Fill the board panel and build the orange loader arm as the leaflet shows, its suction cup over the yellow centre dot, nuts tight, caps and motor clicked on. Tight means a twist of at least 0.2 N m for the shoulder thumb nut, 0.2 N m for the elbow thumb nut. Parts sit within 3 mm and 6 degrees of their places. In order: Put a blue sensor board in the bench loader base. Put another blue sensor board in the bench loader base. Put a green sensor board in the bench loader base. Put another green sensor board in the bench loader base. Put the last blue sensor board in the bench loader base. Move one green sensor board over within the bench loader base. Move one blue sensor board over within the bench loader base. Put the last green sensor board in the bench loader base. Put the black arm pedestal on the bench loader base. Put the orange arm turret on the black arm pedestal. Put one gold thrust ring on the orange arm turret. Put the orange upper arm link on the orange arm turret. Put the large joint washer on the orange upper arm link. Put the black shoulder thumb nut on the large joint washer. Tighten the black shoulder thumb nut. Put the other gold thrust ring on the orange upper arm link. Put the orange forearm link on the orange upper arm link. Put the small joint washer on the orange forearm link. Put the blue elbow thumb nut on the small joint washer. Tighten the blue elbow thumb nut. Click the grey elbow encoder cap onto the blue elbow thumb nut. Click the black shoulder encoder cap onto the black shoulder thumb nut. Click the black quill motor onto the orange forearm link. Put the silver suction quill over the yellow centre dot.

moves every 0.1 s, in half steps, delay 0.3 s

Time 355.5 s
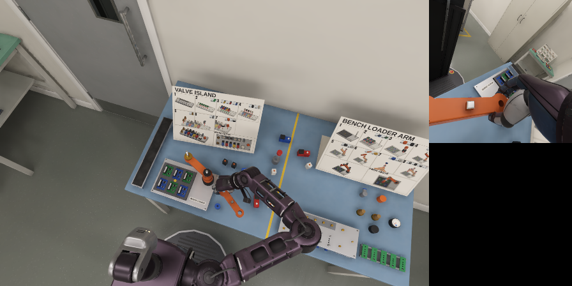C566 R503779320500600498400501509031t512517604i520560605m505561605r492536547l482535543e565721270

R458466542498538501500e484470530
R458466542500538500500e479468534
R456468543500538500500e477464534
R456468543501538502500
R456468543501540502500
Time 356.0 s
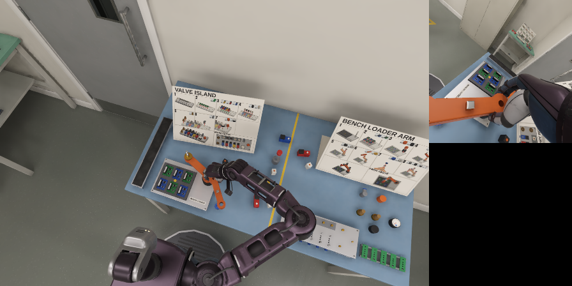C566 R492770332499600496411501545031t512516604i520560605m505561605r492536547l482535543e560712280

R458470542500540500500
R458472542500538500500
R456472543498538501500
R456472543498538501500
R458476542501538502500
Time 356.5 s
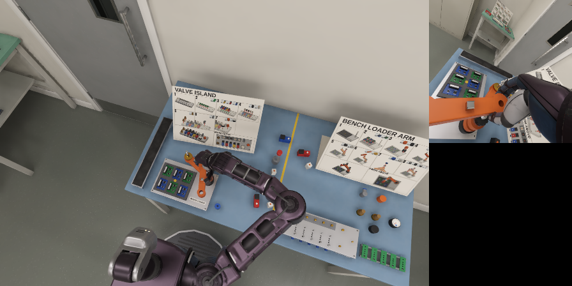C566 R483763342498600497428501570031t512516604i520560605m505561605r492536547l482535543e553705288

R458480540501540502500
R458484540500538500500
R458490540500536500500
R462500534500532500500e451490532
R470512526501526502500
